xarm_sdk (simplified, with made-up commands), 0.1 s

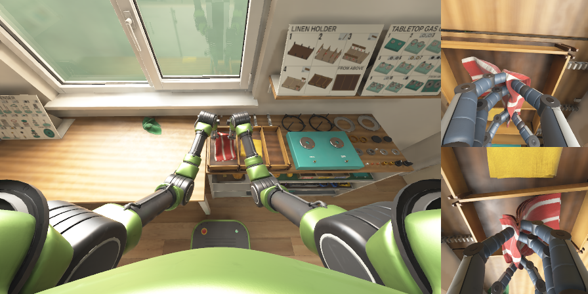R 662 -66 896, 1 14 -99, -100 -1 -1, 5, tips 0 -9 143, 12 16 145, -12 10 146. L 664 29 896, 0 -14 -99, 100 -3 1, 1, tips 0 3 144, 12 -20 145, -12 -10 148. Base. Head 0 58. Camera 104 0 1651, 53 0 -85, 0 -100 0
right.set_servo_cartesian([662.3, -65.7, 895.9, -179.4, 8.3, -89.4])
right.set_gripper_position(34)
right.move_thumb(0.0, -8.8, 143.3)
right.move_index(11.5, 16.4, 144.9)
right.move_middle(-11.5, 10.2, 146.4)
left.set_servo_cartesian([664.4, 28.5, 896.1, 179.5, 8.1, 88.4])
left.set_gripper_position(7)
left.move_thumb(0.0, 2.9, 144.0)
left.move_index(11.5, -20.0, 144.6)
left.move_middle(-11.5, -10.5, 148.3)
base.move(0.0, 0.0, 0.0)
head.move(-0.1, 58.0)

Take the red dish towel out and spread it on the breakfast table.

right.set_servo_cartesian([630.4, -66.8, 949.6, -179.8, 8.2, -89.5])
right.set_gripper_position(0)
right.move_thumb(0.0, -2.6, 140.7)
right.move_index(11.5, 13.3, 143.8)
right.move_middle(-11.5, 1.8, 143.2)
left.set_servo_cartesian([631.4, 28.0, 949.8, 179.8, 8.1, 88.4])
left.set_gripper_position(0)
left.move_thumb(0.0, -4.6, 140.5)
left.move_index(11.5, -19.4, 144.6)
left.move_middle(-11.5, 4.1, 142.3)
